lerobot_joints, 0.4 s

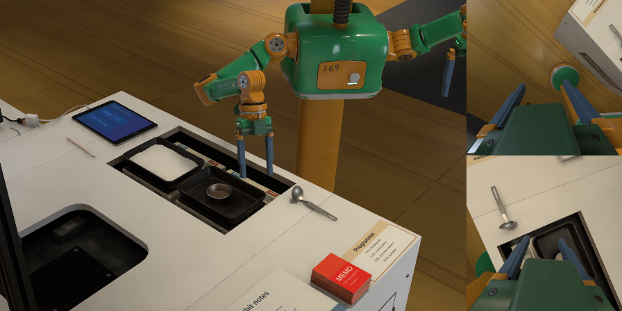R joints 36 60 -18 120 64 -100 20, 394 -257 85, 39 4 -92, 28 -96 7, 61. L joints 142 45 -112 75 -59 115 -151, 346 251 278, 0 0 -100, 0 -100 0, 80. Torso joints 644. Camera 1636 -382 953, -83 4 -55, 5 100 0
{"right_j1.pos": 35.7, "right_j2.pos": 59.5, "right_j3.pos": -18.0, "right_j4.pos": 120.5, "right_j5.pos": 64.4, "right_j6.pos": -100.3, "right_j7.pos": 19.7, "right_grip.pos": 76, "left_j1.pos": 142.4, "left_j2.pos": 45.0, "left_j3.pos": -112.3, "left_j4.pos": 74.7, "left_j5.pos": -59.3, "left_j6.pos": 115.2, "left_j7.pos": -150.7, "left_grip.pos": 100, "t1.pos": 643.6}

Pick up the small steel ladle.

{"right_j1.pos": 62.0, "right_j2.pos": 43.8, "right_j3.pos": -43.0, "right_j4.pos": 103.9, "right_j5.pos": 66.6, "right_j6.pos": -108.9, "right_j7.pos": 16.8, "right_grip.pos": 66, "left_j1.pos": 142.4, "left_j2.pos": 45.1, "left_j3.pos": -112.2, "left_j4.pos": 74.6, "left_j5.pos": -59.2, "left_j6.pos": 115.3, "left_j7.pos": -150.8, "left_grip.pos": 100, "t1.pos": 643.3}
